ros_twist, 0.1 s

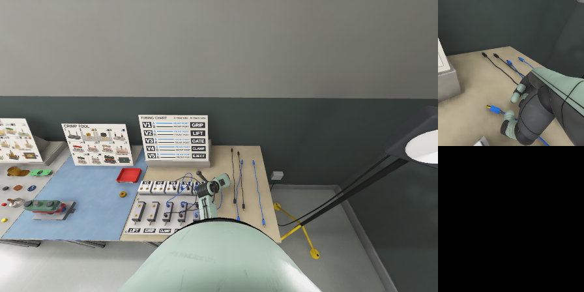R 564 4 35, 34 17 -93, 47 -88 1, 9, tips 22 37 129, 23 77 130, 8 52 89, -13 49 80. Base. Head 0 49. Camera 108 0 903, 66 0 -75, 0 -100 0

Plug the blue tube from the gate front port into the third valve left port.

twist: {linear: {x: 0.016, y: 0.009, z: -0.068}, angular: {x: 0.00, y: 0.04, z: 0.04}}
gripper: {position: 0.009}
thumb: {thumb_x: 0.000, thumb_y: 0.000, thumb_z: 0.000}
index: {index_x: 0.000, index_y: 0.000, index_z: 0.000}
middle: {middle_x: 0.000, middle_y: 0.000, middle_z: 0.000}
ring: {ring_x: 0.000, ring_y: 0.000, ring_z: 0.000}
cmd_vel: {linear: {x: 0.000, y: 0.000}, angular: {z: 0.00}}
head: {pan: 0.00, tilt: 0.00}
